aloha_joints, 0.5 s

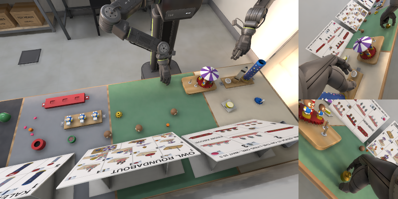R joints 94 53 -121 123 -144 59 -90, 480 -179 13, 0 0 -100, 100 5 0, 24, tips 13 14 105, 13 65 105, 5 36 62, -8 34 56, -18 33 50. L joints 118 66 -120 122 79 -47 31, 486 209 150, 0 0 -100, -86 51 0, 26, tips 13 -20 105, 20 -58 105, 5 -59 105, -9 -34 55, -18 -34 49. Torso joints 634. Base. Camera 977 -424 726, -48 14 -87, 24 97 3
[2.052, 1.151, -2.088, 2.130, 1.373, -0.821, 0.537, 0.32, 0.013, -0.020, 0.105, 0.020, -0.058, 0.105, 0.005, -0.059, 0.105, -0.009, -0.034, 0.055, -0.018, -0.034, 0.049, 1.648, 0.919, -2.105, 2.150, -2.520, 1.035, -1.579, 0.29, 0.013, 0.014, 0.105, 0.013, 0.065, 0.105, 0.005, 0.036, 0.062, -0.008, 0.034, 0.056, -0.018, 0.033, 0.050, 0.634, 0.000, 0.000, 0.000]

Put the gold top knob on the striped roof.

[2.052, 1.151, -2.088, 2.130, 1.373, -0.821, 0.537, 0.33, 0.012, -0.019, 0.105, 0.020, -0.058, 0.105, 0.005, -0.059, 0.105, -0.009, -0.034, 0.055, -0.018, -0.034, 0.049, 1.648, 0.913, -2.102, 2.147, -2.516, 1.037, -1.578, 0.17, 0.013, 0.021, 0.105, 0.013, 0.058, 0.105, 0.005, 0.037, 0.062, -0.008, 0.034, 0.055, -0.018, 0.033, 0.050, 0.634, 0.000, 0.000, 0.000]
